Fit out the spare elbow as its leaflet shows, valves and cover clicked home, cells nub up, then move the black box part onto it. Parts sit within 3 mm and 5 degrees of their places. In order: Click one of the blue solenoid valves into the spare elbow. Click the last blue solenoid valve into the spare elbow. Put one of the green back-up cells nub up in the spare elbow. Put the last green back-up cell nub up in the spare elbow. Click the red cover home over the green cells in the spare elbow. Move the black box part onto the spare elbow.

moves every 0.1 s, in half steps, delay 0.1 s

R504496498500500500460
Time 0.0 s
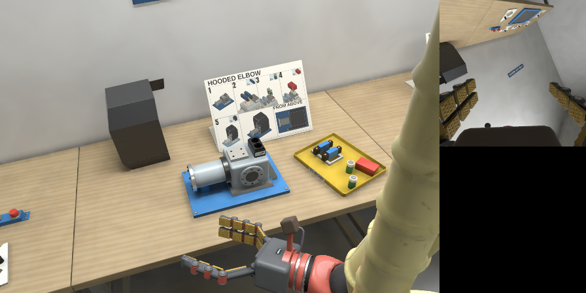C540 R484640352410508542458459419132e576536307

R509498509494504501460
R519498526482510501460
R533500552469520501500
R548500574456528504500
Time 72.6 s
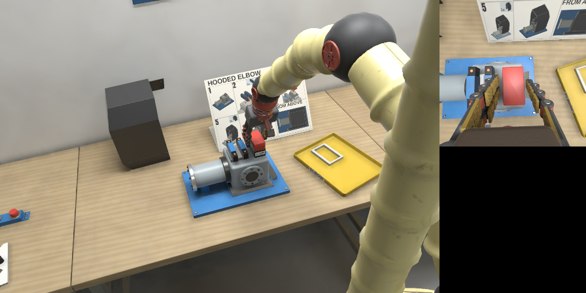C540 R520688489491592538596498526052e555562383

hold
hold
R502472499
R499450498501502502500
R495436498499514507500
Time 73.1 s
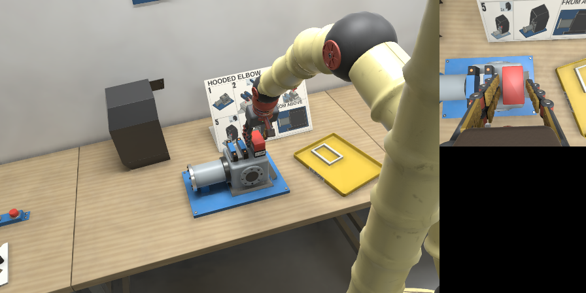C540 R521687489491592538596498526052e555562383

R491446496495526512500
R487458498494532517500
R487466501492534518476
R488472500492534518500
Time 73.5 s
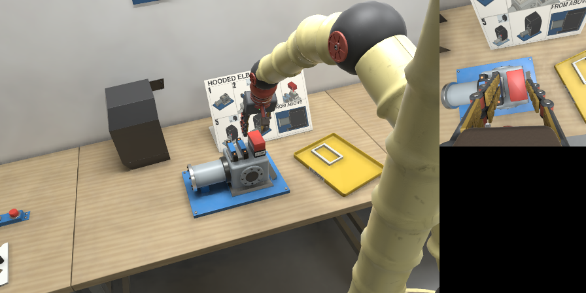C540 R519677489491592538599504515052e556557379

R487470501494534517500
R486470496494534517500
R485470497494534517500
R485470497494532517500
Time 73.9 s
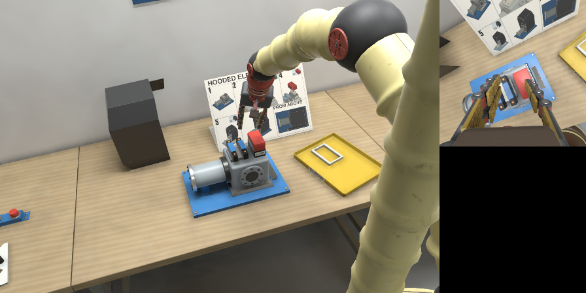C540 R516671490488592536597518487045e556555379

R483474498494532517500
R481472499492534518500
R481474499491534516500
R481474499491534516500
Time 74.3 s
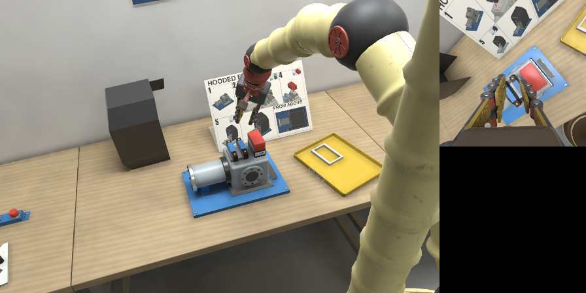C540 R512666490485592535589528464028e555554378

R483474498493534516500
R481472499493534516500
R481472499491534516500
R481476499491534516500
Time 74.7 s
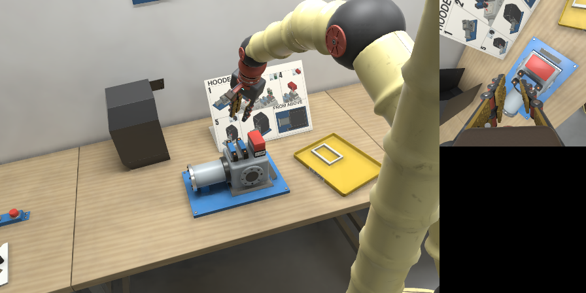C540 R508662490483593534574535442028e554554378

R483476498491534516500
R481476499491534516500
R480472497491534516500
R479474495490532515500
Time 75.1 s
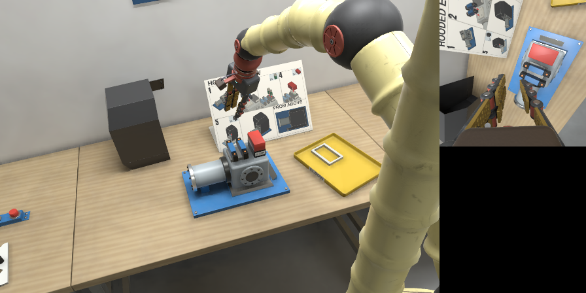C540 R503657491481593533553538424028e553554378

R478472498492530514500
R475470500492522511500
R475468500495514507500
R485476497
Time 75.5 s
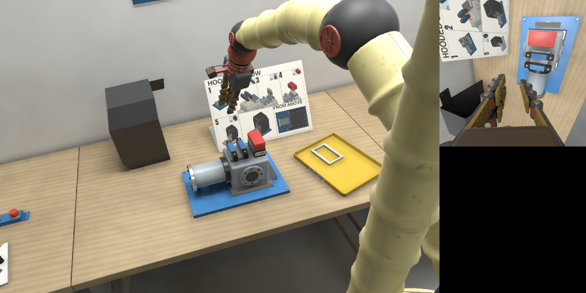C540 R498652491479593531532537413028e552554378

R495490496501502502500
R503496496
hold
hold
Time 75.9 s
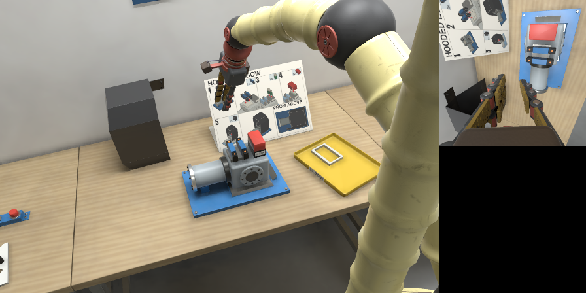C540 R496650491478593531529536412028e551553378

B501501500
B504505500
B509511500
B514518500
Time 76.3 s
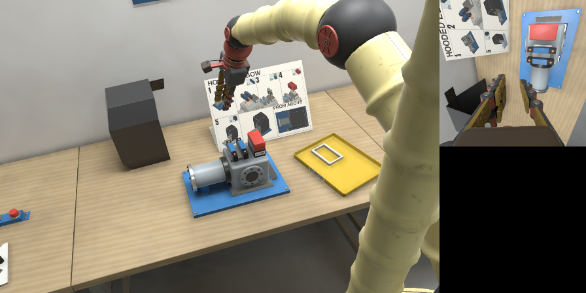C540 R496650491478592531529537412028e550554378

B518524500
B522529500
B526534500
B530539501
